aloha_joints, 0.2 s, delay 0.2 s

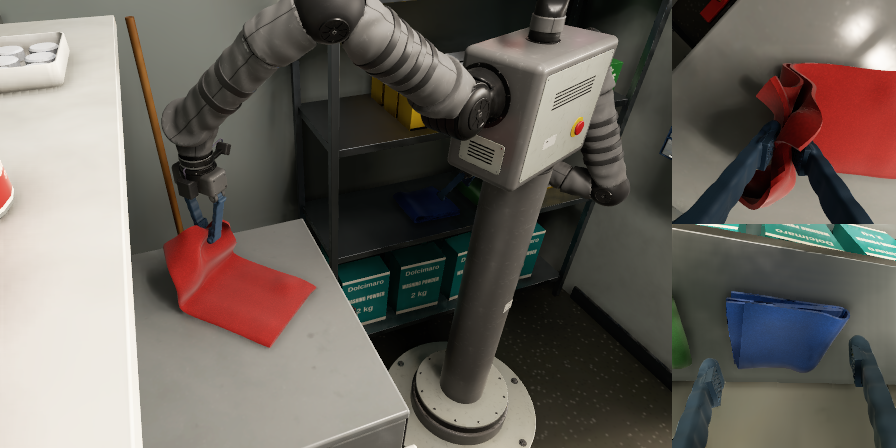R joints -32 8 -5 131 24 -84 34, 325 -241 142, 48 0 -88, 0 100 0, 124. L joints -2 130 -47 100 -57 53 -111, 293 678 422, 2 1 -100, -94 -34 -2, 7. Camera -480 994 1037, 61 -52 -60, -65 -76 0
[-0.035, 2.270, -0.826, 1.741, -0.988, 0.920, -1.946, 0.06, -0.552, 0.144, -0.082, 2.290, 0.422, -1.460, 0.586, 1.00]

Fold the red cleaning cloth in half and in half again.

[0.150, 2.340, -1.102, 1.984, -1.003, 0.652, -1.881, 0.06, -0.552, 0.144, -0.082, 2.290, 0.421, -1.461, 0.586, 1.00]
